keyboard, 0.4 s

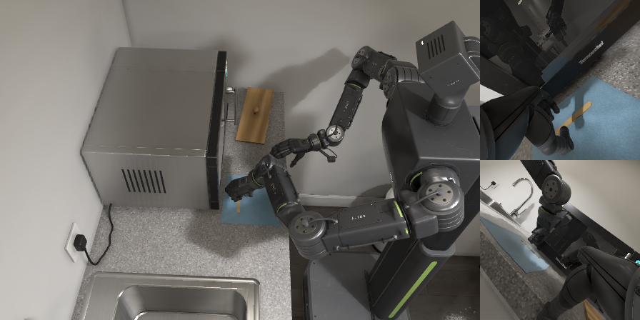R 167 1191 959, -62 76 -17, -74 -64 -20, 81, tips 13 -10 103, 18 89 104, 3 90 105, -10 90 102, -24 88 86. L 13 1203 818, -1 100 1, 100 1 -4, 15, tips 14 -20 91, 14 -59 92, 5 -37 62, -9 -34 56, -18 -33 49. Camera 2133, 1 78 63, 100 -1 0

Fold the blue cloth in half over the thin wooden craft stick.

L> d39 r21 s32 i2 e8 j10
